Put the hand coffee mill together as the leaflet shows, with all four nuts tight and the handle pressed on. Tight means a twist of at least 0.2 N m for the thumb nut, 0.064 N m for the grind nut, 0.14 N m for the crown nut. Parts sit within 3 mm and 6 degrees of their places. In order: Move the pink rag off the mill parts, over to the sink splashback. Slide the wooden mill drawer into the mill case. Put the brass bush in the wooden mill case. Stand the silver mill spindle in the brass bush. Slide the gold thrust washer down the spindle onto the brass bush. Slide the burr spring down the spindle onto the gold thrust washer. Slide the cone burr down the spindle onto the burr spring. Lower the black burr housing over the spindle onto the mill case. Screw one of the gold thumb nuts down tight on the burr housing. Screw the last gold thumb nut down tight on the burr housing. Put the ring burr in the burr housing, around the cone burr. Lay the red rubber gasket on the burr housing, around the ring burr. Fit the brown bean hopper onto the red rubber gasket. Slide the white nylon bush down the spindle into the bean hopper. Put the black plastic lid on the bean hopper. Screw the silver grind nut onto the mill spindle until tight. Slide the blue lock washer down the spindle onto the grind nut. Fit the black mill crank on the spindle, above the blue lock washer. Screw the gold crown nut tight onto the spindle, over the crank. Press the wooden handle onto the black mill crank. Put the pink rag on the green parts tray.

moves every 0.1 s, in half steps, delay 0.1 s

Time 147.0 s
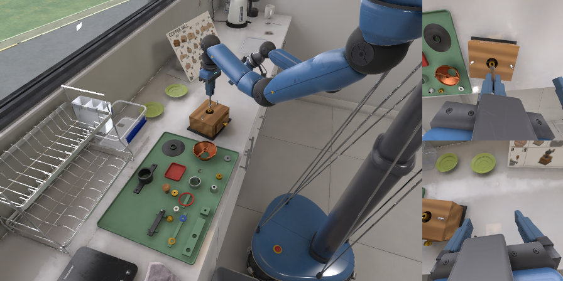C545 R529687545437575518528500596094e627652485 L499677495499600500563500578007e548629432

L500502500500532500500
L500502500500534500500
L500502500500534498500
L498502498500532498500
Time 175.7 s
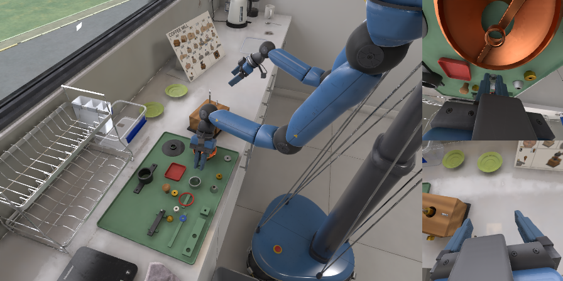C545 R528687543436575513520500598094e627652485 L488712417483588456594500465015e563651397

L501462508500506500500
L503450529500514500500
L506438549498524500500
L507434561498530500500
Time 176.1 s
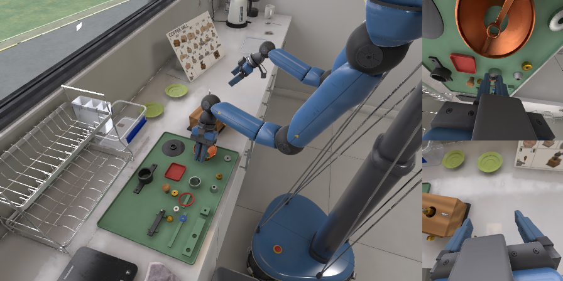C545 R528687543436575513520500598094e627652485 L489703422479588457590501457015e564651397

L508436565500530500500
L508438565500532500500
L508440563500532498500
L510442564500532498500
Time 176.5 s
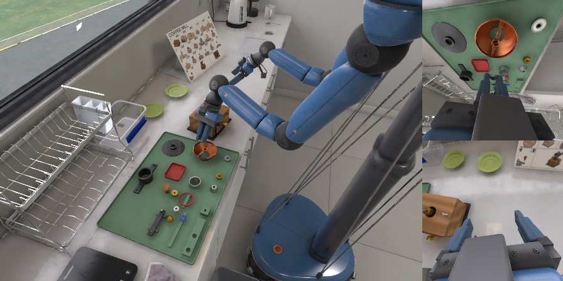C545 R528687543436575513520500598094e627652485 L491687438469588464576500435015e565650403

L510442568500532500500
L507446571500532500500
L505448575500532500500
L504454579500532500500
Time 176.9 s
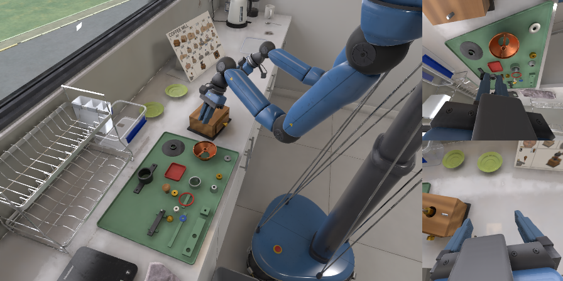C545 R528687543436575513520500598094e627652485 L492676451462588471560500420015e564648408

L502458583502532500500
L502466587502532500500
L502472587500532500500
L500470587500532500500
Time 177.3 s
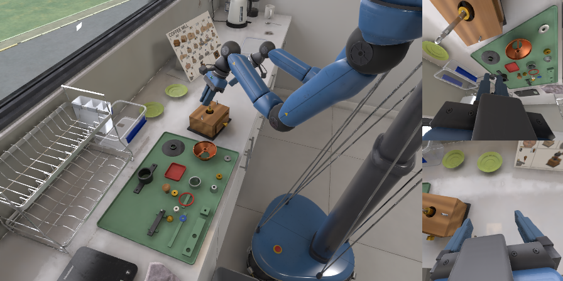C545 R528687543436575513520500598094e627652485 L493668470456588481539500408015e561644417

L502470585502530500500
L509480576502524500500
L517490562502516500500
L520500549500510500500
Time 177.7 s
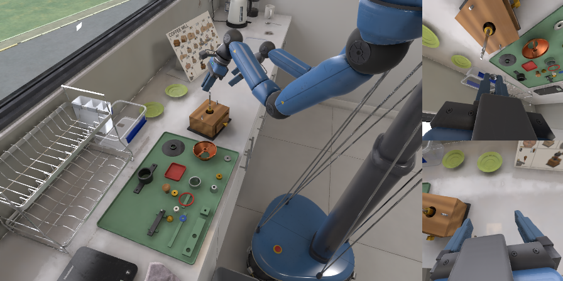C545 R528687543436575513520500598094e627652485 L494663487453588491520500402015e559638426

L518504536500508500500
L512510520
L505512507
L502512500
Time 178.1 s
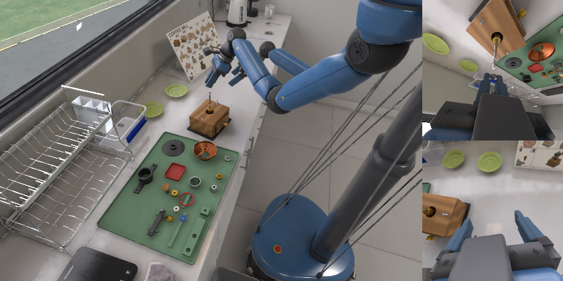C545 R528687543436575513520500598094e627652485 L497665494453588493515500401015e560636430

L500506498
L500502498
L500500500
hold
hold
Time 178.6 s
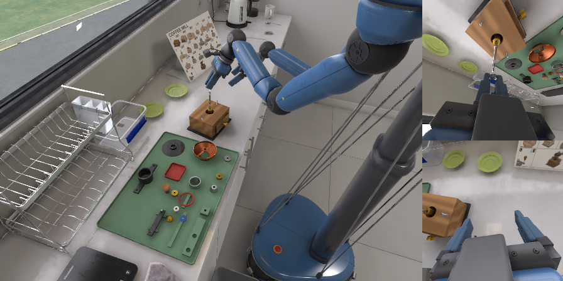C545 R528687543436575513520500598094e627652485 L497666494453588493515500401015e561636430

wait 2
L500502500
L500506500
L500508500
L500510500
L500514500
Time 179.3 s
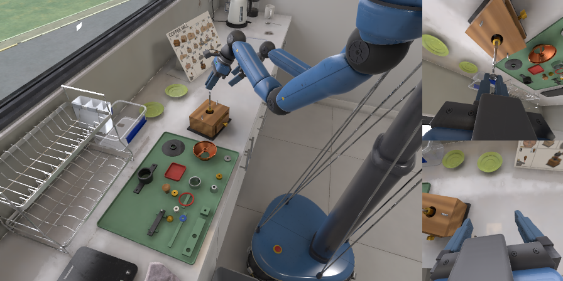C545 R528687543436575513520500598094e627652485 L497667494453588493515500401015e561636430

L500518500
L500520498
L502520498
L502520498
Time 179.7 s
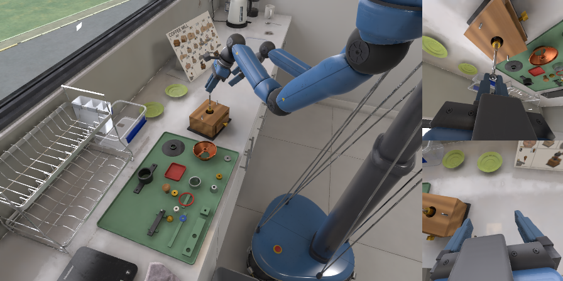C545 R528687543436575513520500598094e627652485 L497671494453588493515500401015e561637429

L502520500
L502520500
L502520500
L500522500
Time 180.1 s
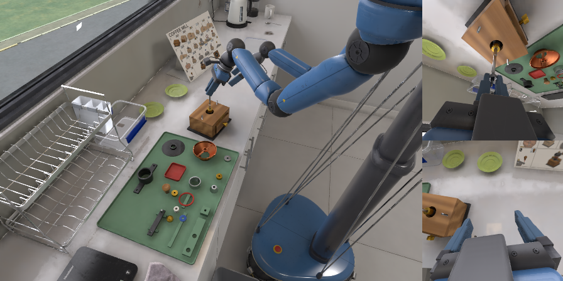C545 R528687543436575513520500598094e627652485 L498676494453588493515500401015e562638428

L500526500
L502530498
L502532498
L500530500
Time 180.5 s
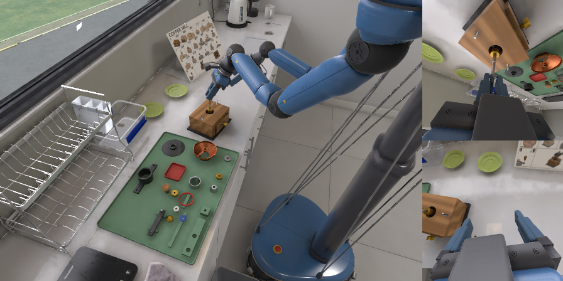C545 R528687543436575513520500598094e627652485 L498682494453588493515500401015e562639427

L500528500
L500524500
L500518500
hold
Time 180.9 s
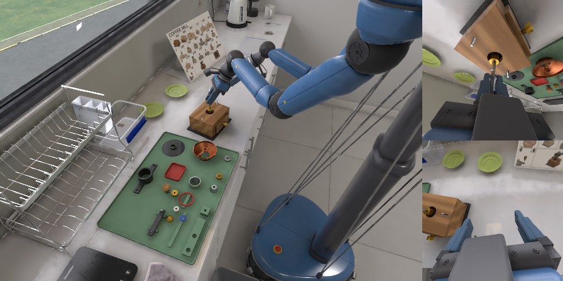C545 R528687543436575513520500598094e627652485 L498688494453588493515500401015e562639427

hold
L502500500
hold
hold
hold
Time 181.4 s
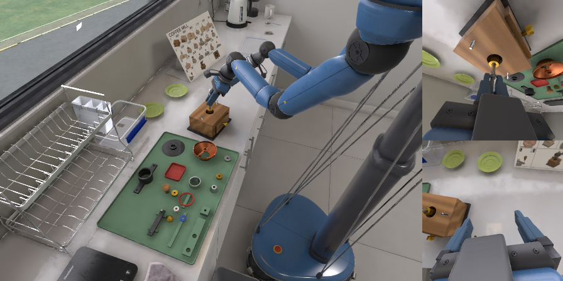C545 R528687543436575513520500598094e627652485 L498689494453588493515500401015e562639427

L498500500
L498502500
L498506500
L498508500
L500508500
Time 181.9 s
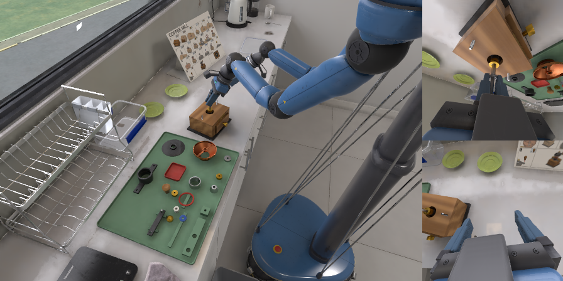C545 R528687543436575513520500598094e627652485 L497690494453588493515500401015e562639427

L502506500
L502506500
L500510502
L500512502
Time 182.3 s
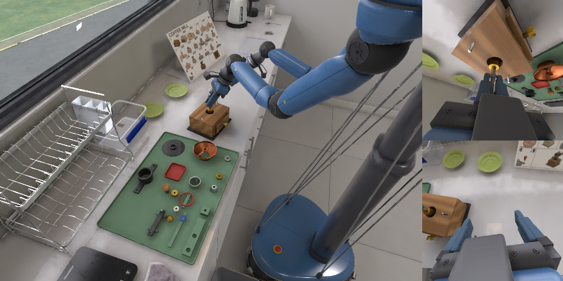C545 R528687543436575513520500598094e627652485 L497691494453588493515500401015e562639427

L500512500
L500512500
L500512500
L500512500
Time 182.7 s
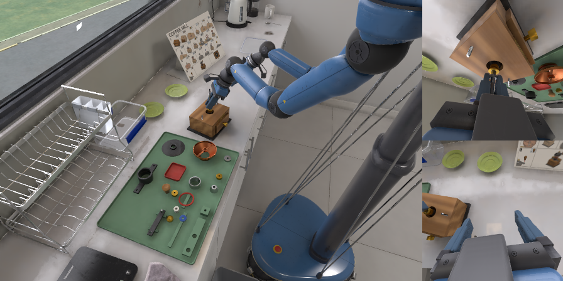C545 R528687543436575513520500598094e627652485 L497694494453588493515500401015e562638427

L500510500
L500508500
hold
hold
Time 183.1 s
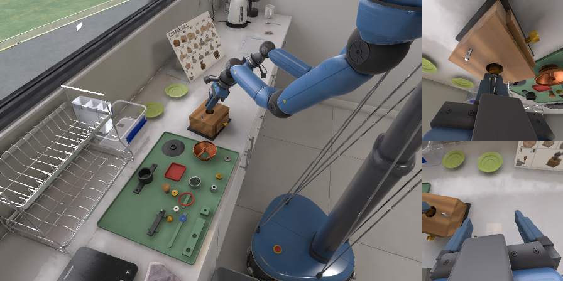C545 R528687543436575513520500598094e627652485 L497696494453588493515500401015e562638428

hold
L500506500500500500514
L500506498500500500512
hold
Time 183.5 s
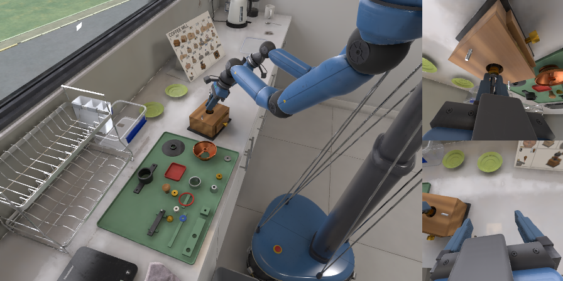C545 R528687543436575513520500598094e627652485 L497696494453588493515500401015e562638428

hold
L506496501
L512484501
L518466502
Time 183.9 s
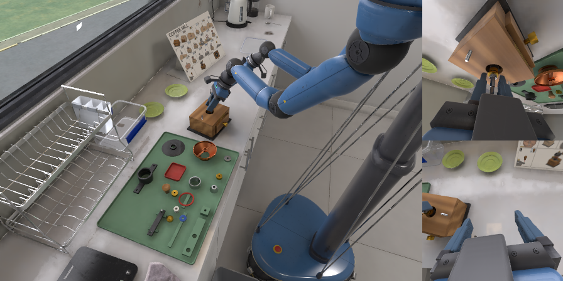C545 R528687543436575513520500598094e627652485 L499695495453588493515500401027e563639427

L524458501
L526452501
L526450499
L525454491500496500505
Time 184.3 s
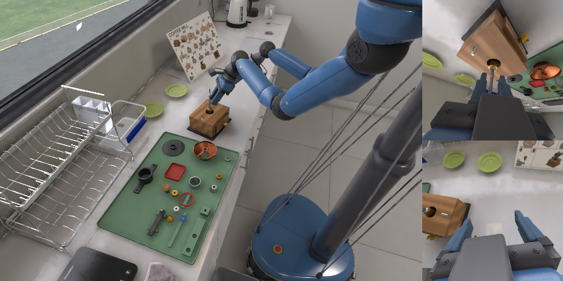C545 R528687543436575513520500598094e627652485 L504685495453588493515501401027e565640426

L523462475500490500500
L517486446498482500500
L508510420498474500508
L503520408500470500500
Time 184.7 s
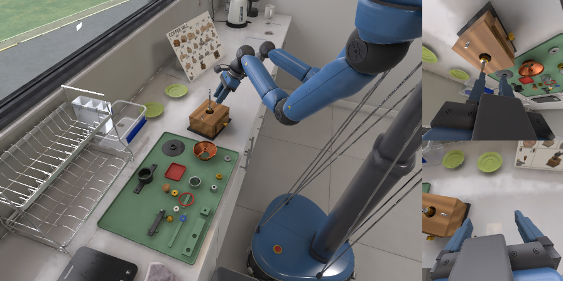C545 R528687543436575513520500598094e627652485 L508681487454588488525500403035e567642423

L503520408500470500500
L501522407498468500500
L499524407498468500505
L499524407498468500500
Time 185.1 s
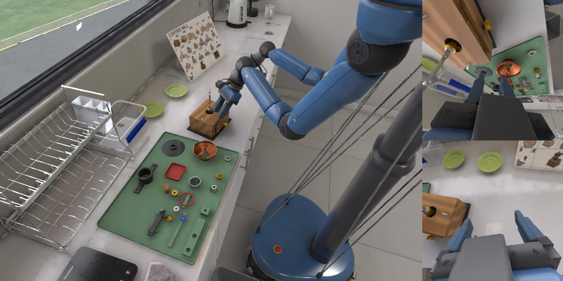C545 R528687543436575513520500598094e627652485 L508685466458588478547500412040e570648411

L499524407500468500500
L497524407500466500500
L495524409498466500503
L495526411498466500500
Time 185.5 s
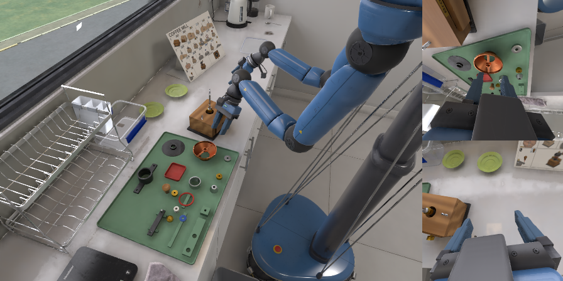C545 R528687543436575513520500598094e627652485 L508691443466588467569500428043e574652398

L494526413500466500500
L492528412500466500500
L492528414498466500500
L492528414498466500500
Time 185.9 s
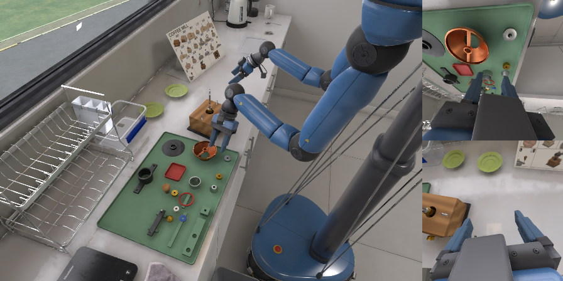C545 R528687543436575513520500598094e627652485 L506697426474588460584500446043e576654392

L494528413500466500503
L496528413500466500500
L496530415498466500500
L493532425498472502500
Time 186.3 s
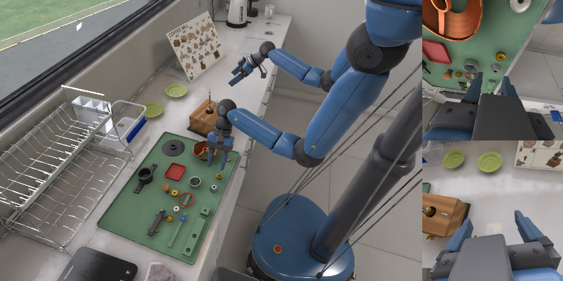C545 R528687543436575513520500598094e627652485 L505703407486588455595499469043e578654387

L493532439500478502500
L495532459500486500500
L495532475
L495526487
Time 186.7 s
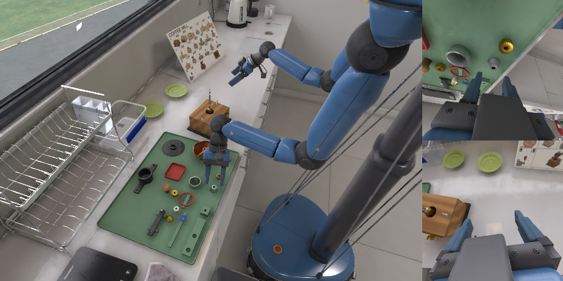C545 R528687543436575513520500598094e627652485 L504711395493588453599499484046e578655385

L499518494
L498510498
hold
hold
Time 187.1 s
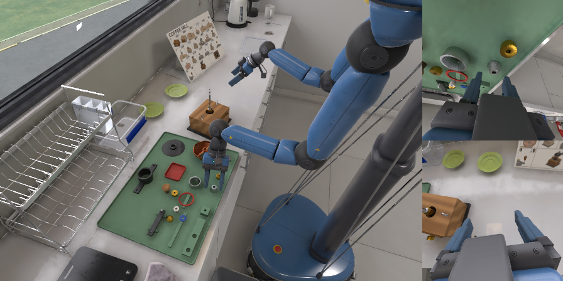C545 R528687543436575513520500598094e627652485 L503714394492588453599500483046e578655385

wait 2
L502504500
L502510500500500500503
L502518502500498500500
L500524502
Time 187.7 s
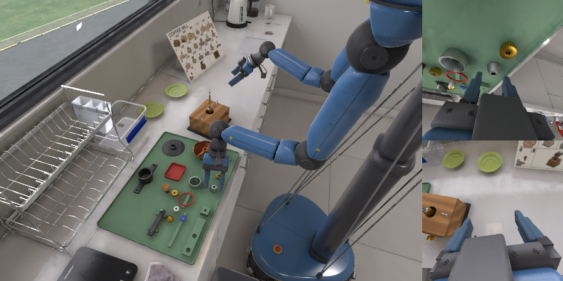C545 R528687543436575513520500598094e627652485 L503716394492588453599500483046e578655385

L500520502500500500497
L502512502
L502508500
L502506500
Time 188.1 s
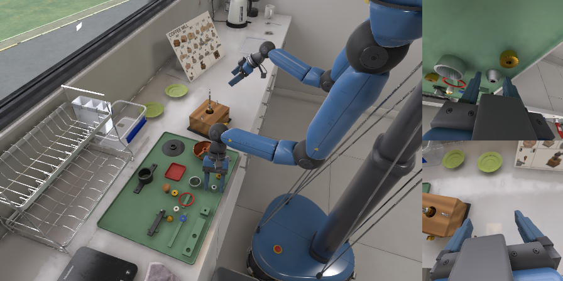C545 R528687543436575513520500598094e627652485 L503720395493588453599500484049e578655385

hold
hold
hold
L500500500500500500460
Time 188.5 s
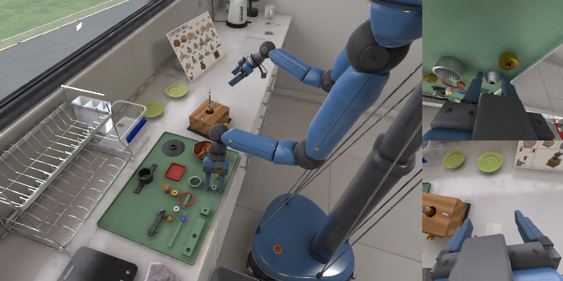C545 R528687543436575513520500598094e627652485 L504720395493588453599500484044e578655385

L500500500500500500460
L502500500500500500467
hold
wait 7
L500494498
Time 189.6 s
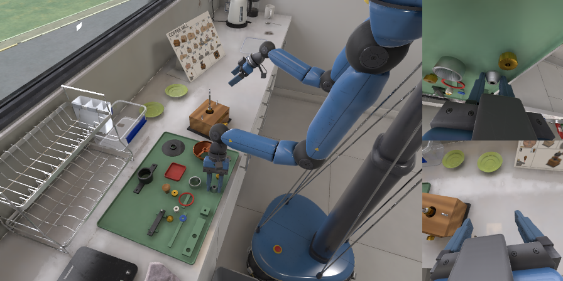C545 R528687543436575513520500598094e627652485 L504720395492588453599500484033e578655385

L500486498
L498476500
L500470500
L500468500
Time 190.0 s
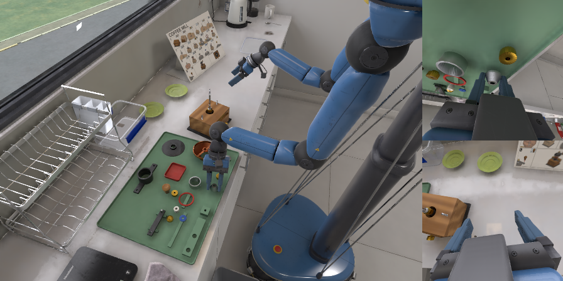C545 R528687543436575513520500598094e627652485 L504717395492588453599500484033e578655385

L500468502
L499464512500504500500
L497458526500508500500
L494454548500516500500
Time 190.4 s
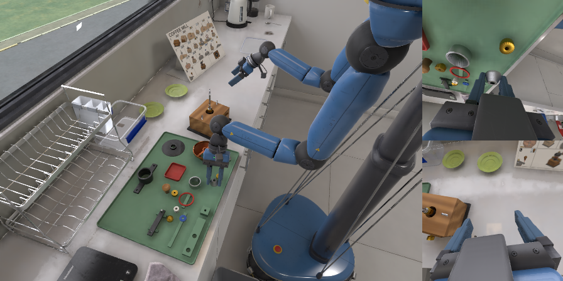C545 R528687543436575513520500598094e627652485 L504709396491588453598500482033e579655385

L490450565500524500500
L487450573500528500500
L485450575500528500500
L487450573500528500500
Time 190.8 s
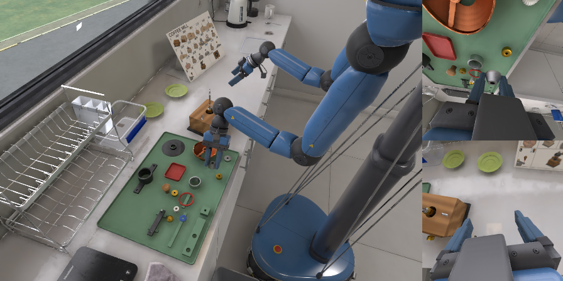C545 R528687543436575513520500598094e627652485 L501699411483588456593500464033e576654388

L489448573500528500500
L491450573500526500500
L491450575500528500500
L489450577500528500500
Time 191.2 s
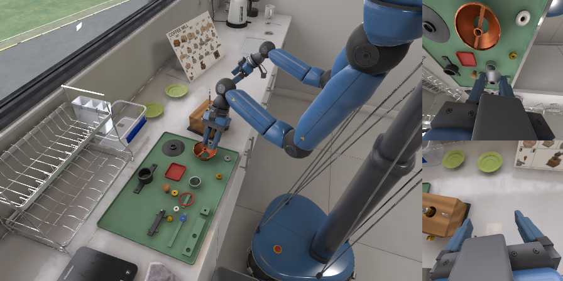C545 R528687543436575513520500598094e627652485 L499688427474588460584500446033e571653395

L488450579500528500500
L490452579500530498500
L491454577502532500500
L489458577502532500500
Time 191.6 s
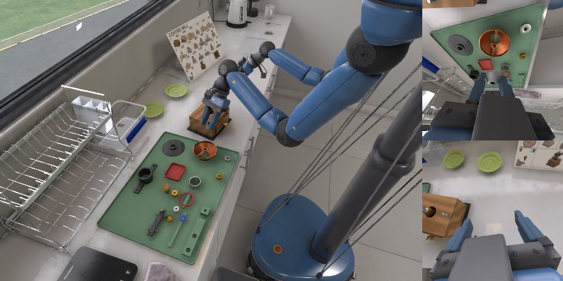C545 R528687543436575513520500598094e627652485 L496676447465588468567500426033e565649406

L488464579500532500500
L490470579500532500500
L491474577502534500500
L491476575502534500500
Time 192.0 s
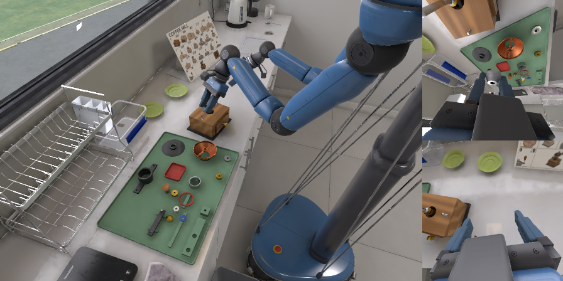C545 R528687543436575513520500598094e627652485 L494670462459588476550500413033e562645414

L491478573500534500500
L491478573500534502500
L491480575502532502500
L500486570502526500500
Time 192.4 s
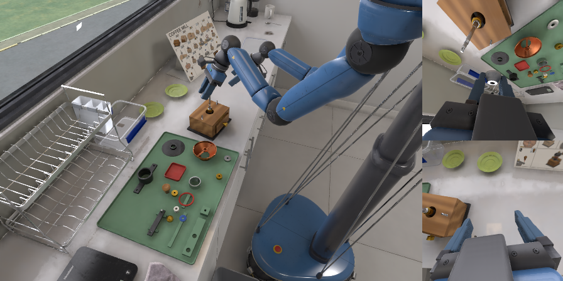C545 R528687543436575513520500598094e627652485 L492665478454588487526500403033e560641421

L513490562502520500500
L524494553500512500500
L529498544500508500500
L521504527
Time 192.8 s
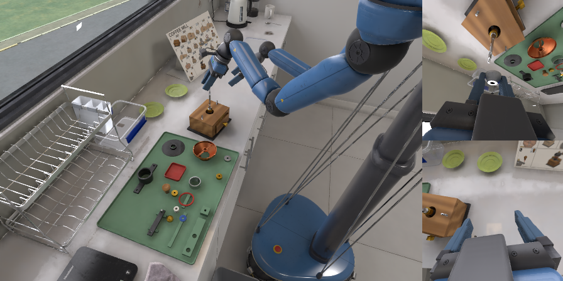C545 R528687543436575513520500598094e627652485 L494663491452588493513500401033e559637428

L509510511
L502510502
L500508500
hold
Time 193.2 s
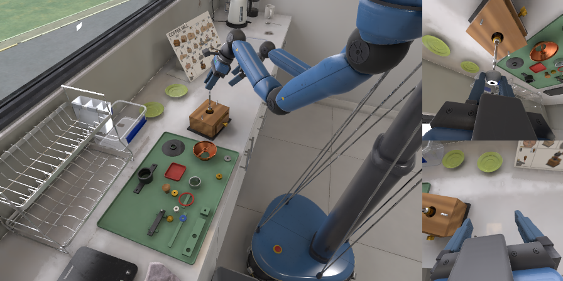C545 R528687543436575513520500598094e627652485 L496666494452588494512500401033e560636430

L500500498
hold
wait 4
L500498500
hold
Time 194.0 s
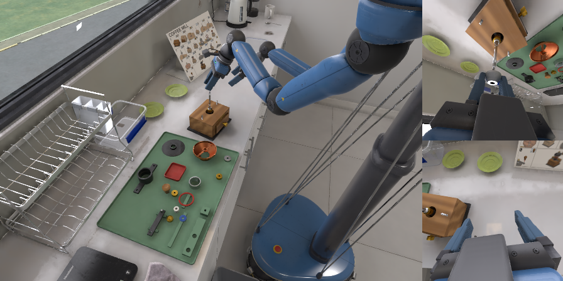C545 R528687543436575513520500598094e627652485 L496666494452588494512500401033e560637429

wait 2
L502500500
L504502500
L504504500
L504504500
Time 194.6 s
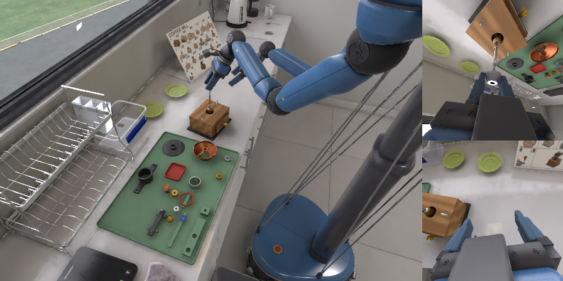C545 R528687543436575513520500598094e627652485 L497666494452588494512500401033e561637429

L502506500
L502510500
L500510500
L500510498
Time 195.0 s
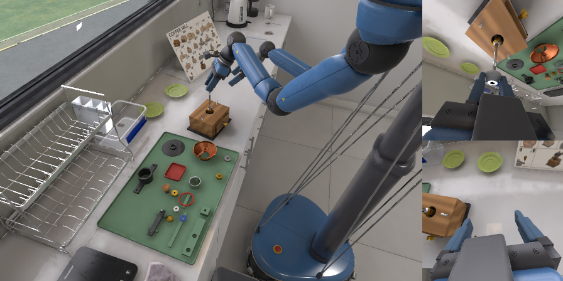C545 R528687543436575513520500598094e627652485 L497668494452588494512500401033e561637429

L500512498
L502512498
L502510500
L500510500
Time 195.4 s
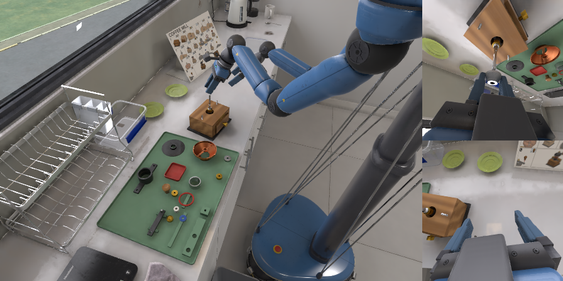C545 R528687543436575513520500598094e627652485 L497671494452588494512500401033e561637428

L500510500
L500512500
L500512500
L500516498
